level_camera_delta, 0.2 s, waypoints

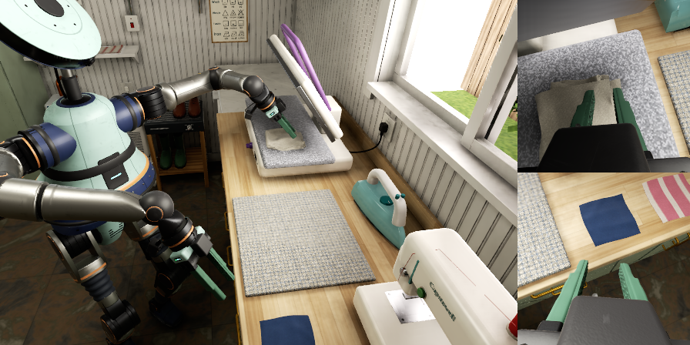R -69 629 460, 55 82 -17, -31 1 -95, 40. L 126 593 1080, 62 78 8, 5 7 -100, 24. Camera 1662, 1 58 81, 100 -1 0

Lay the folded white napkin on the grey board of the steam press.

R500500500 L520510483508501502500
